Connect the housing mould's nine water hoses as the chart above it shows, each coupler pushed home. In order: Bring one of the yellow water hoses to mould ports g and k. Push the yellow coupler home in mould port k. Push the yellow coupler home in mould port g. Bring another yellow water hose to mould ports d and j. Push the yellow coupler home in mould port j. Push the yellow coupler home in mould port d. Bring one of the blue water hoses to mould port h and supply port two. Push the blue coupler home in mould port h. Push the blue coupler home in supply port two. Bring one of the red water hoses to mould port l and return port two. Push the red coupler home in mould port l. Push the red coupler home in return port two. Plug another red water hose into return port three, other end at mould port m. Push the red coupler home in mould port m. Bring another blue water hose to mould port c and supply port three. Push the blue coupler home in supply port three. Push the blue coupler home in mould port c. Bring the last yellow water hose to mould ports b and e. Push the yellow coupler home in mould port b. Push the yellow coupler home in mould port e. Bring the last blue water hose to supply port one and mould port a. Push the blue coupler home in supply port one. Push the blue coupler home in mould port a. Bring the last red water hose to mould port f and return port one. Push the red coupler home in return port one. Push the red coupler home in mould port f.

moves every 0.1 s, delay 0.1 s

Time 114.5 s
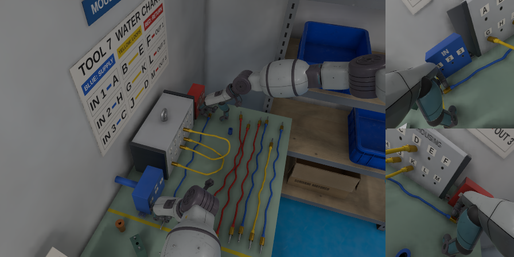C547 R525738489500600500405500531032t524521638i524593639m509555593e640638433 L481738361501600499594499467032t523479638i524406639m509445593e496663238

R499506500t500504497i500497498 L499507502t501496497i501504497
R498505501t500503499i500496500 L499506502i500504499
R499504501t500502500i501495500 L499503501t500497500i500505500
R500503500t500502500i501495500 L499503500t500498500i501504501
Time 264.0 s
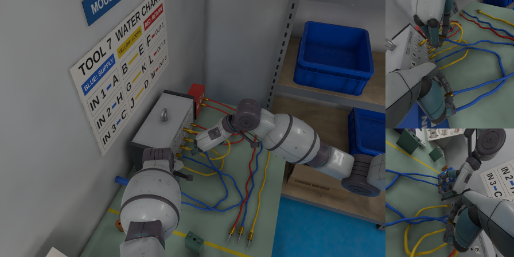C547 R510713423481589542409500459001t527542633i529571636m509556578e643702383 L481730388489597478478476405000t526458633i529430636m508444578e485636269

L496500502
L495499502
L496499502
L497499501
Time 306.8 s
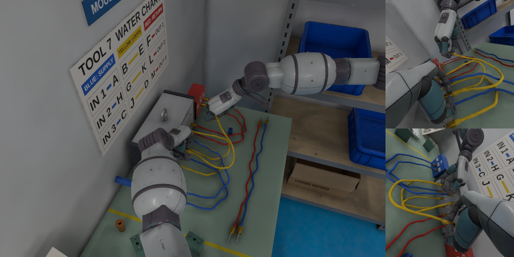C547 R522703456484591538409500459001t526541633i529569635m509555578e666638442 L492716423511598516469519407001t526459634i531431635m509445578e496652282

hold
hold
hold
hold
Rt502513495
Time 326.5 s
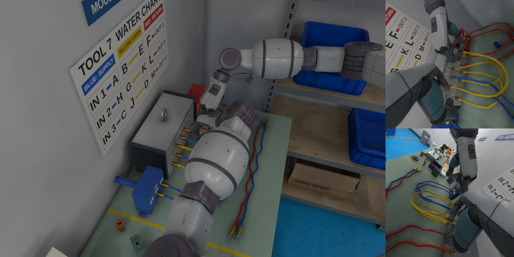C547 R515704453481598503448493415001t527541634i529569635m509555578e644638456 L507696411464591481547500412012t524465633i526419636m509446593e493649292

hold
hold
hold
hold
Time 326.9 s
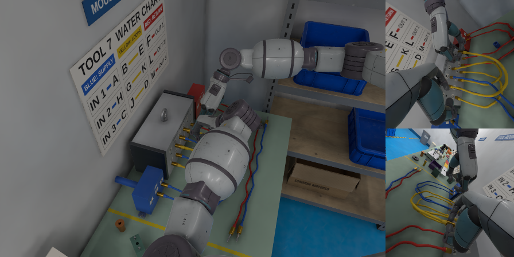C547 R515704453482598503448493415001t527541634i529569635m509555578e644638456 L507697411464591481547500412012t524465633i526419636m509446593e493649292

hold
hold
hold
hold
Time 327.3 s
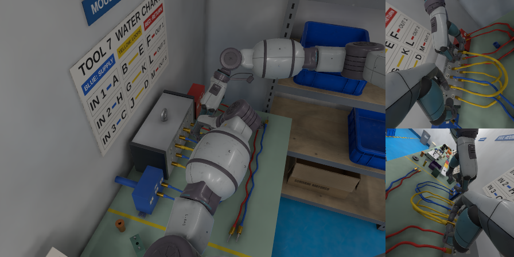C547 R515704452481598503448493415001t527541634i529569635m509555578e644638456 L507696411464591481547500412012t524465633i526419636m509446593e493649292

hold
hold
hold
hold
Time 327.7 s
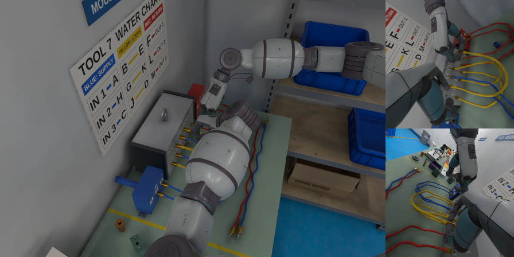C547 R515704452481598503448493415001t527541634i529569635m509555578e644638456 L507696411464591481547500412012t524465633i526419636m509446593e493649292

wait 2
R497499501499497499500 L499498500
R495498502499493498500 L499495501500500501500
R493501502498490497500 L499497500
R492505502497489496500
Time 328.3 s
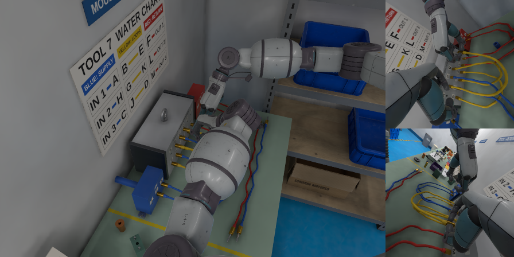C547 R514704453482598501452493413001t527541634i529569635m509555578e641638456 L507695411463591481547500412012t524465633i526419636m509446593e493649292

R492508502497489496500 L500503498
R491507502497489496500 L500502499
R492507503498489495500 L500502499
R491509503497489494500 L500503499
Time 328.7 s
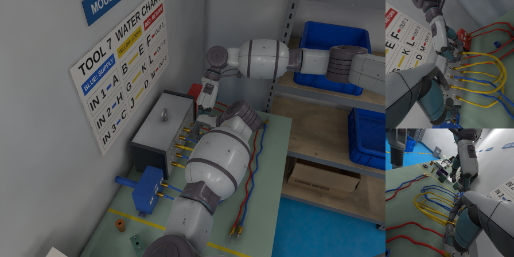C547 R511706453487599495466491407001t527541634i529569635m509555578e629640454 L506696411463591481547501412012t524465633i526419636m509446593e493649292

R490513504496490494500 L500504499
R487515505495492494500 L500504499
R488516504496495494500 L500505499
R489513504497498494500 L499504499
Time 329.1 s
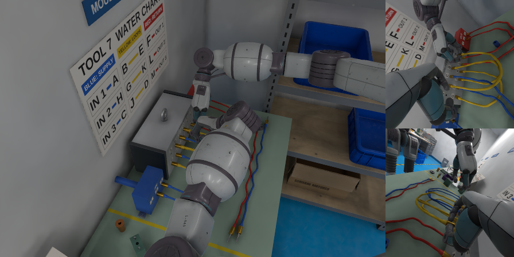C547 R508711455496599487478487403001t527541634i529569635m509555578e612641449 L507697411463591481547500412012t524465633i526419636m509446593e493650291

R494508502498499496500 L500503499
hold
hold
hold
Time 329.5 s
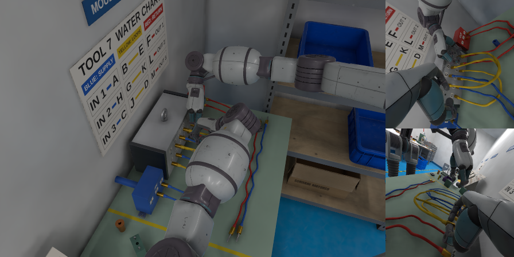C547 R505714455501599483480484403001t527541634i529569635m509555578e602641444 L506699410463591481547500412012t524465633i526419636m509446593e493650291

R500500501501500500500
hold
R500500500
L499501500
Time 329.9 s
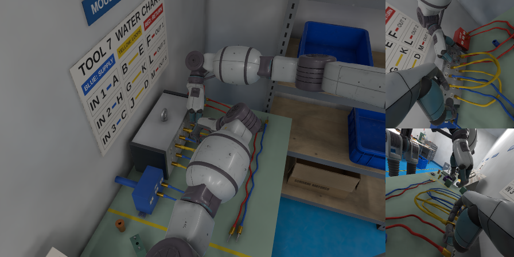C547 R505714455501599484480485403001t527541634i529569635m509555578e602641444 L507699410463591481547500412012t524465633i526419636m509446593e493651291

L499502500
hold
hold
L500500500
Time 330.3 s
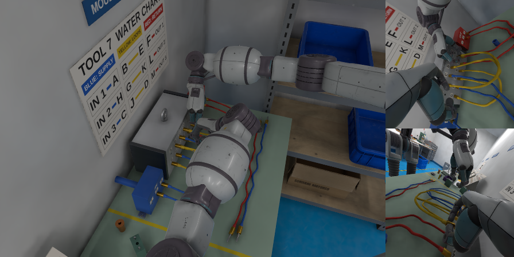C547 R505714455501599484480485403001t527541634i529569635m509555578e602641444 L506699410463591481547500412012t524465633i526419636m509446593e493651291

hold
R499501499
R498505498499500499500
R498507497
R499506498
hold
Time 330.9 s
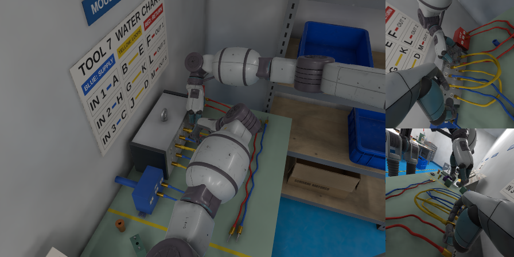C547 R505716455502599483480484403001t527541634i529569635m509555578e601642443 L506699410463591481547500412012t524465633i526419636m509446593e493651291

hold
hold
hold
hold
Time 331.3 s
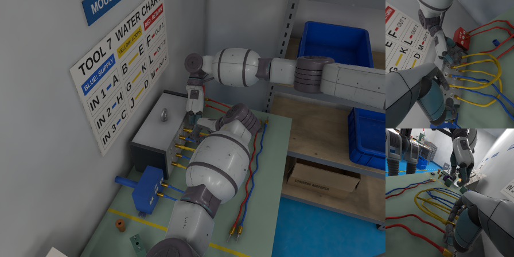C547 R505716455502599483480484403001t527541634i529569635m509555578e601642443 L506699410463591481547501412012t524465633i526419636m509446593e493651291

hold
R500501499
R500502499
hold
hold
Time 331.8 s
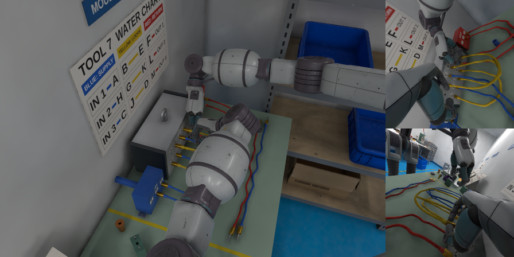C547 R505717454502599483480484403001t527541634i529569635m509555578e601642443 L506699410463591481547500412012t524465633i526419636m509446593e493651291

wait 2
R499499501
R498498501500501500500
R497498501
hold
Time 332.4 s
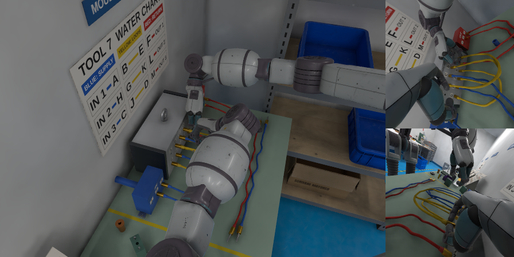C547 R504717455502599483479484403001t527541634i529569635m509555578e600642443 L506699410463591481547500412012t524465633i526419636m509446593e493651291

R497500501
R496500501
R495499501
R496499501
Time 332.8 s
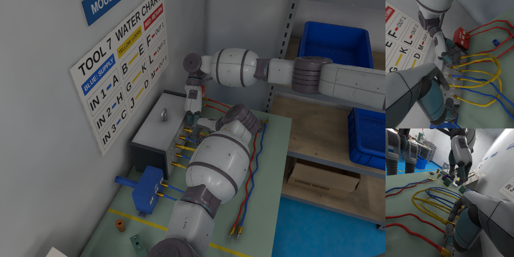C547 R503717455502599483479484404001t527540634i529569635m509555578e598642442 L506699410463591481547500412012t524465633i526419636m509446593e493651291

R497500501i501487492
hold
hold
hold
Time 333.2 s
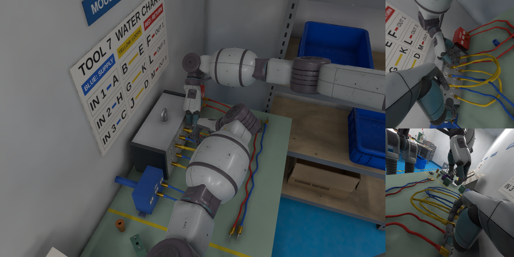C547 R502716455502599483479484404001t527540634i530569635m509555578e597642442 L506699410463591481547500412012t524465633i526419636m509446593e493651291

hold
R498498499502502503500
R496496499504504507500t501512495i499488493e525500513
R496495499506505510500i499489494
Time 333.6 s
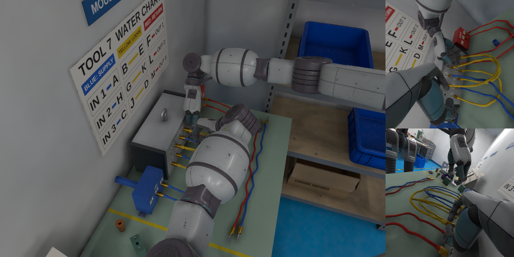C547 R502716455499599485477485404001t527540634i530569635m509555578e598642442 L506699410463591481547500412012t524465633i526419636m509446593e493651291

R496494499505505510500t500511495i500490494
R495494499505505510500
R496495499504505510500t500508496i502492495
R497496500503504507500t500503499i501497499
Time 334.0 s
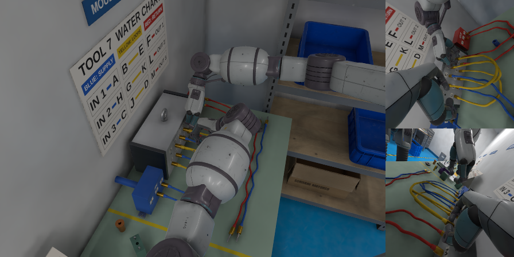C547 R500714455484598494472490405001t528540634i527570636m509555578e614643448 L506699410463591481547501412012t524465633i526419636m509446593e493651291

R500499501501502504500t499500500i500501500
R501500499
R503501499500501502500t499499500i499501500
R507503498501502503500i499502500
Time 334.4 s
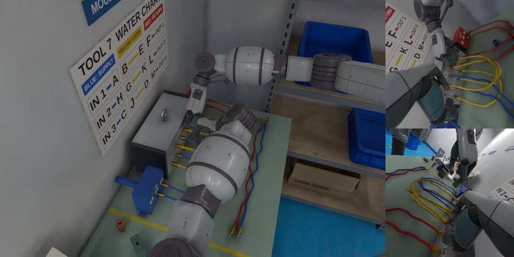C547 R500714455480598495471490405003t528539634i527570636m509555578e617643449 L506699410463591481547501412012t524465633i526419636m509446593e493651291

R512504498502502505500t500497499i499503500
R515504497502502505500t500494499i499508500m500499504
R514502497501502505500t498494499i499509500m500500507
R508501498t497498500i499506500m500500507
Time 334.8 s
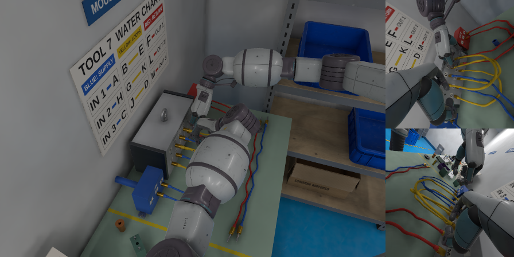C547 R504715454474597499468490406010t527535633i526576636m509555581e626645451 L506699410463591481547500412012t524465633i526419636m509446593e493651291

Rt498502500m500500508
Rt499504500m500500507
Rt499501500i500498500m500500506
Rt500504500i501494500
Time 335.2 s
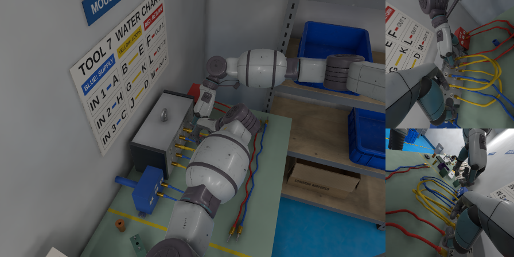C547 R505715454473596499468489406011t525536633i526580636m509555590e630646451 L506699410463591481547500412012t524465633i526419636m509446593e493651291

R500500500
Rt500504500i501494500
Ri500494500
Rt499503500i500494500
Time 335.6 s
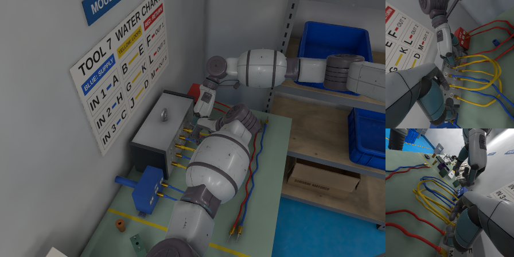C547 R505715454472596499468489406004t525539634i527573636m509555592e630646451 L506699410463591481547500412012t524465633i526419636m509446593e493651291

Rt500503500i501494500
Rt500504499i501494499
Rt500501499i500498499
Rt500507497i501493496m500499497
